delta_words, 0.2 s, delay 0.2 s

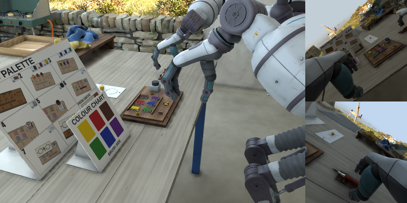R 63 495 1276, 0 100 1, -95 0 32, 64, tips 21 14 153, 30 98 154, 6 100 154. L 102 348 686, 1 100 0, 93 -1 -38, 59, tips 21 -18 153, 30 -98 155, 6 -98 155. Base. Camera 540, 0 48 88, 100 1 0

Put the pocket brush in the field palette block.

R left 1 down 7 tipaway 0 close 16t500509500i500492500m500492500 L right 0 open 1t500500500i500500500m500500500
